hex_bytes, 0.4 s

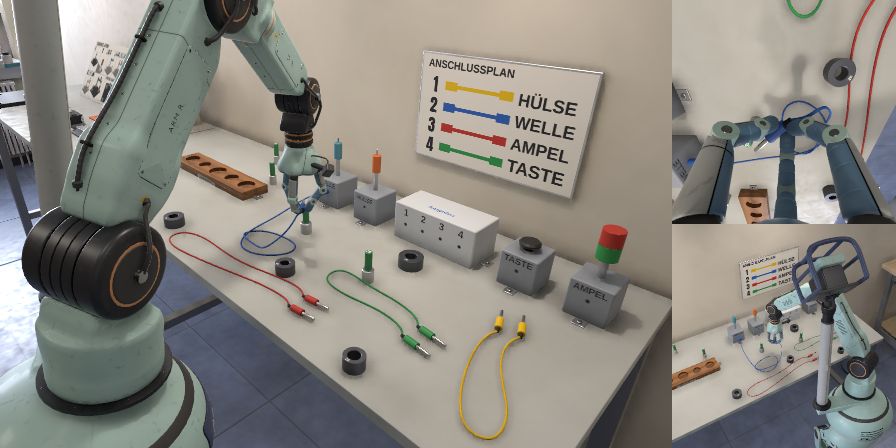R -77 464 978, 0 100 1, -97 0 -25, 7, tips 0 -15 145, 7 8 143, -5 7 141. Base. Camera 574, 0 46 89, 100 0 0

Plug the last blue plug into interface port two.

98F50980081B7E8B8CFFF800800800800800800800800800800800800
